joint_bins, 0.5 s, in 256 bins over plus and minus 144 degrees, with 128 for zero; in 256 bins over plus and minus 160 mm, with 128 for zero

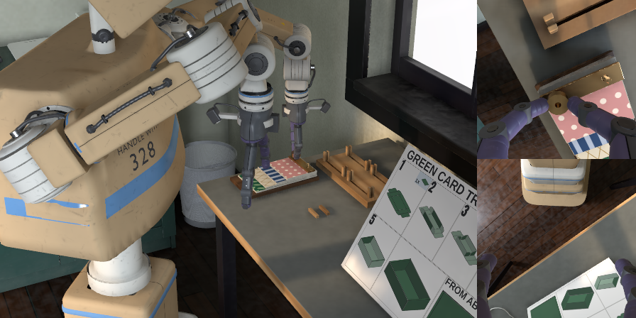R joints 122 -12 -89 90 -84 30 105, 283 22 313, 0 0 -100, 0 100 0, 126, tips 0 -74 146, 0 74 147. L joints 75 86 -103 74 -62 6 -171, 234 649 54, 0 0 -100, 33 -95 0, 19, tips 0 19 146, 0 -16 146. Torso joints 518. Base. Camera 588 -1194 1015, -24 85 -46, 97 26 -2

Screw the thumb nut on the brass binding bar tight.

128 128 128 128 128 128 128 255 128 128 128 128 128 128 126 128 130 128 128 128 149 67 128 141 130 128 112 131 129 128 128 128
